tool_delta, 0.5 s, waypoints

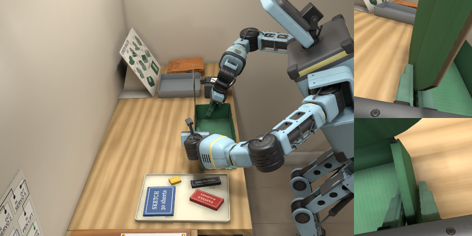R 87 930 1659, -42 91 -1, 3 2 100, 18. L 21 888 1436, 6 22 97, 100 -1 -6, 3. Base. Camera 970, -3 50 87, 100 7 0

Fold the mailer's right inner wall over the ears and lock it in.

R499508502497499500482 L496497491499499500497 B500500500
